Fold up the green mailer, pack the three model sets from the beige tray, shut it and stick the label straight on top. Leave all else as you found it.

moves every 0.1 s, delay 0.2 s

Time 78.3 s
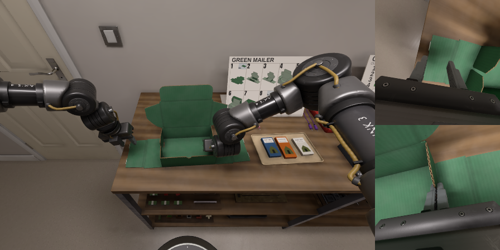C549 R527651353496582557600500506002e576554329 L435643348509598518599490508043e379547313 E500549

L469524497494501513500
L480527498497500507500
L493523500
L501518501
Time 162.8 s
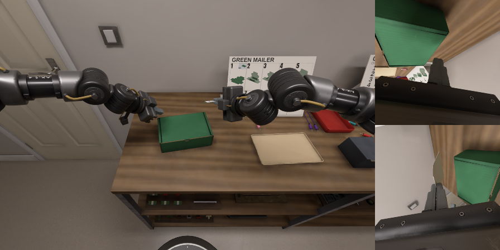C549 R523602369464554576507583445000e612562315 L471622375546574549461468586000e385549316 E500549

R448509489500499500500
R464526496e467520509
R480540502e490533499
R495531503e504528496
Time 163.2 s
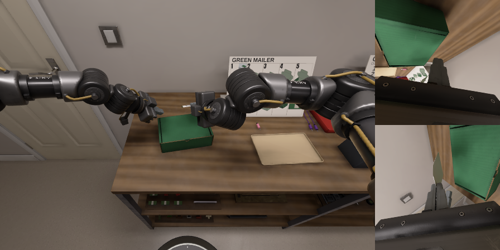C549 R501603364463554576509583445000e588560326 L471623375546574549461468586000e385549316 E500549

R501513501e505512498
hold
R499500499500499500500
hold
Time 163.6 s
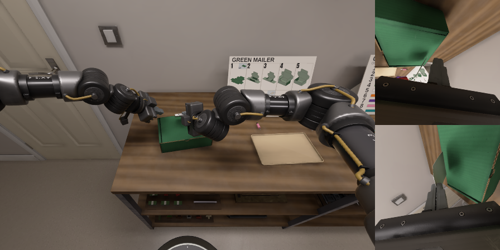C549 R495614364463554576509583445000e585569325 L471622375546574549461468586000e385549316 E500549

hold
hold
hold
R499509501
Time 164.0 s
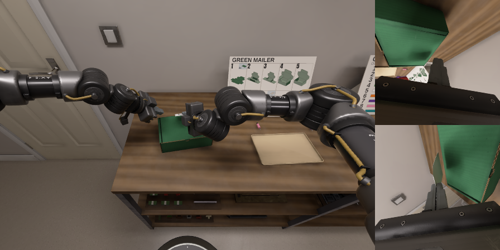C549 R495615364463554575510583445000e586569325 L471622375546574549461468586000e385549316 E500549

R498519502
R500522499
R502518495 L502501501
R502516491 L511504502
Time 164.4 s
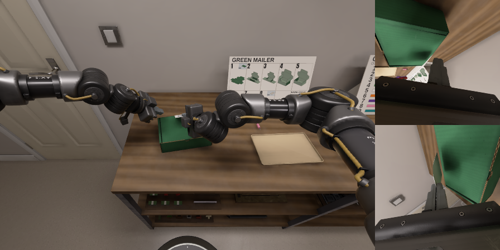C549 R495618365463554575510583445000e587572324 L471622375546574549461468586000e385549316 E500549

R501515491 L521508503e519503511
R501517492 L526511504e524504513
R502517494 L527512504
R501518495 L526512504
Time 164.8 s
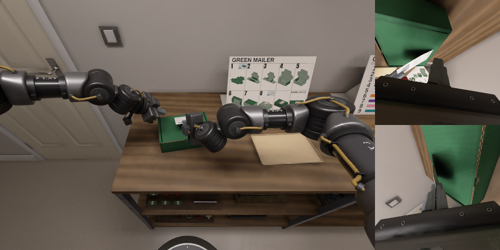C549 R495626362463554575510583445000e589577323 L475624376546574549461468586000e389550318 E500549

R500516496 L527512504
R499510498 L526517504
R500504499 L524522504
L515520502
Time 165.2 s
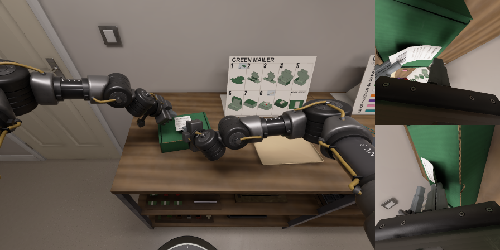C549 R495633360463554575510583445000e589579322 L486629377546574549461468586000e399554323 E500549

R500500499 L506515501501499500500
L500507500
hold
hold
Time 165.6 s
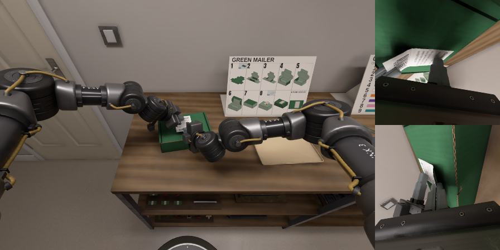C549 R495634360463554575510583445000e589579322 L493636379546574549460467586000e406560325 E500549

hold
R499500499499500500514
R499500499499500500509
hold
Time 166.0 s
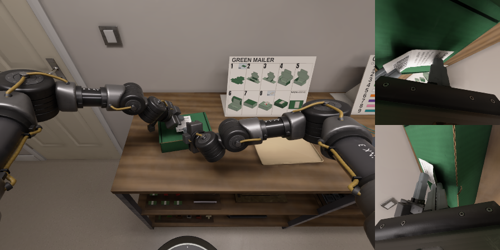C549 R495634360463554576509583445000e589579322 L493637379546573550460467585000e406560325 E500549

hold
hold
hold
R501500497
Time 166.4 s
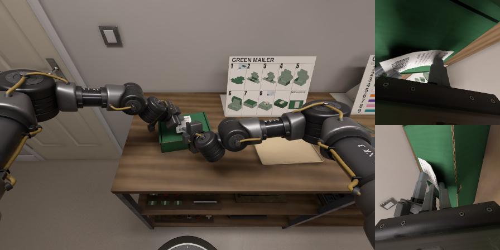C549 R495634360463555575509583445008e589580322 L493637379546573550460467585000e406560325 E500549

R502500490500499500500e502497500
R506499486500498501500
R510496487500496503500
R515496491499494504500
R519494497499492505500
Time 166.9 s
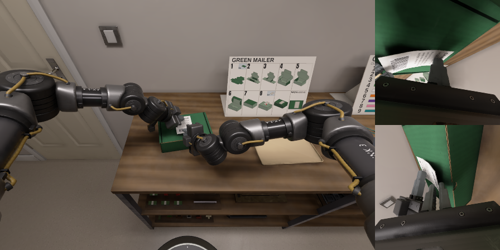C549 R496634356461554575510583445008e590579322 L493637379546573550460467585000e406560325 E500549

R522494500499491506500e538488487 L500501500
R522493501499490506500 L500493500e501490501
R517494500499492505500 L501489491e499486501
R509496500 L504491476
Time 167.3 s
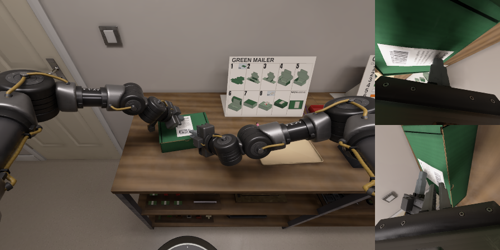C549 R503631354450552569510583445008e603573318 L493637379546573550460467585000e406560325 E500549

R502499498 L504501471
L502506482
L500512493
R500501501 L500511499
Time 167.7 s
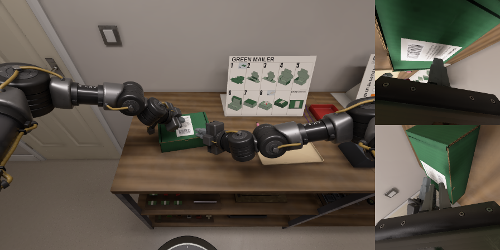C549 R508629353443550565510583445008e611571315 L494633371546574550460467585000e405557325 E500549

L501507500
hold
L500501500
L500493500
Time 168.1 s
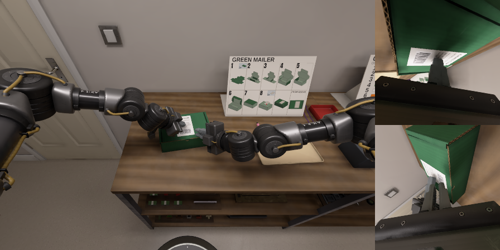C549 R508629353444550565510583445008e611571315 L494637370546573550460467585000e405559325 E500549

L502489491
L505491475
L506499470e503496501
L503507481e502502501
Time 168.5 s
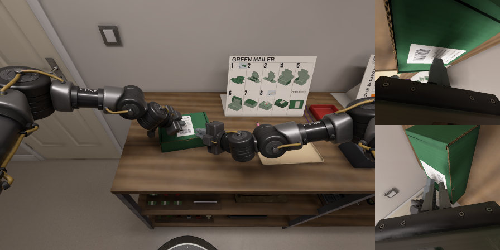C549 R508629353444551565510583445008e611571314 L495634368546574550460467586000e405558324 E500549

L501511494
L500512499
L500507501
hold
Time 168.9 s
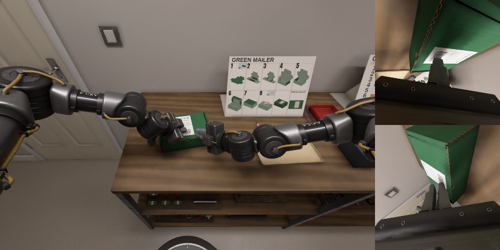C549 R508629353444551565510583445008e611571315 L496636360545574550460467585000e405559325 E500549

L500499500
L500490500499500501500
L500486500
L499490500
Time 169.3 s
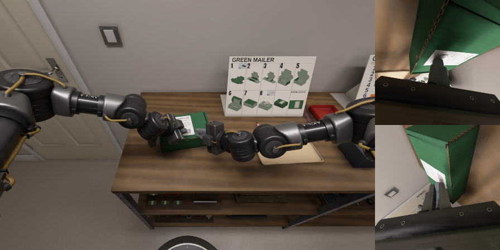C549 R508629353444550565510583445008e611571315 L496637361546574550460467585000e405560325 E500549

hold
hold
hold
hold
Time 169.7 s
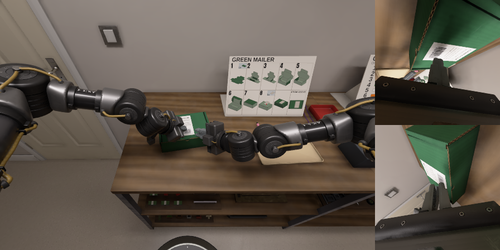C549 R508629353444551565510583445008e611571315 L496633360545574550460467586000e405557325 E500549

hold
L501499499
hold
L500500499
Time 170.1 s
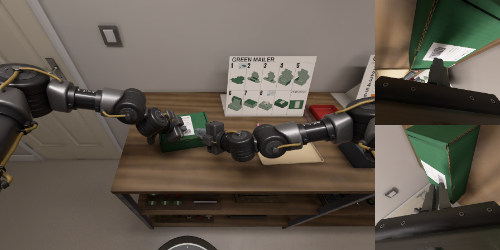C549 R508629353444551565510583445008e611571314 L496633360545574550460467586000e405557325 E500549

hold
hold
hold
R510487502500500500540 L499482498500500500540
R520474506500499501540 L497464496500500500540e497470500
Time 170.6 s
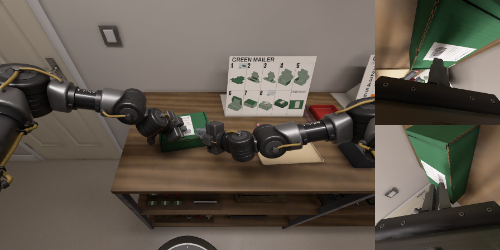C549 R508629353444551565510583445008e611571314 L496633360545574550460467586000e405557325 E500549

R526470510498498501540 L492455491500500500540e492462497
R527474513497497502540 L488458486500500500540e488465494
R527476518495495503532 L485459484500500500540e485465491
R526478522494494503500 L484461483500500500529e487465490
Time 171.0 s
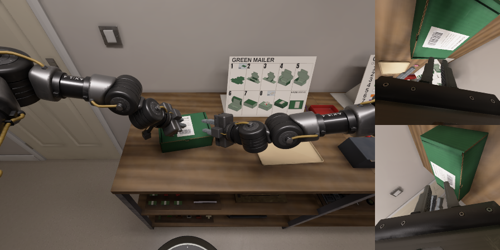C549 R516620356442551563510582444035e617563312 L493620357545574550460467586023e403548324 E500549

R526479525494494503500 L485461483e487464488
R524481522494494504500 L487464484
R516487514496496503500 L491476489
hold
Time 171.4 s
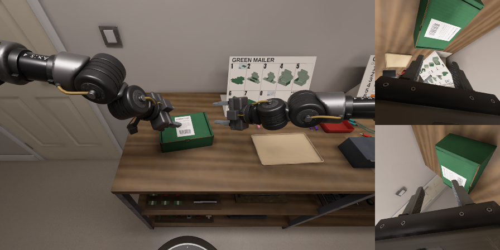C549 R527611365435553554511578438060e627552306 L487604351546574550460467585060e397533320 E500549

L500499500
hold
hold
hold
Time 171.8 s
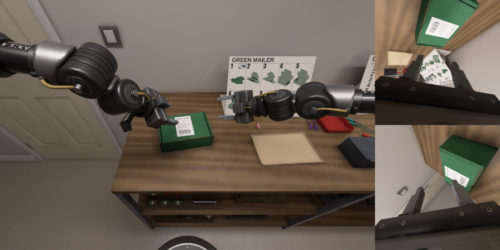C549 R530609368432553551511576436060e629550304 L486599349546574550460467586060e395528318 E500549

hold
hold
hold
L500500500
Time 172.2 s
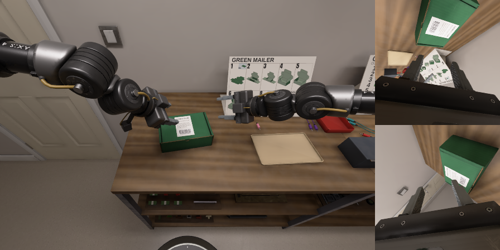C549 R530609368432553552511576437060e629550304 L486599349545574550460467586060e395528318 E500549

hold
hold
hold
hold
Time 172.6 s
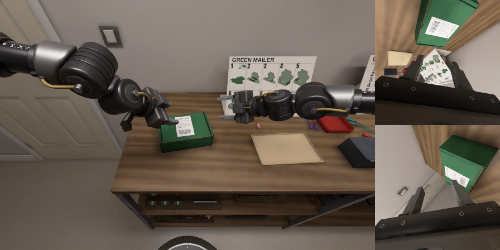C549 R530609368432553552511576437060e629550304 L486599349545574550460467586060e395528318 E500549

hold
hold
hold
hold
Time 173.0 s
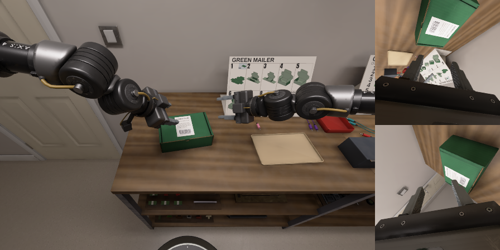C549 R530609368432553552511576437060e629550304 L486599349546574550460467586060e395528318 E500549

done
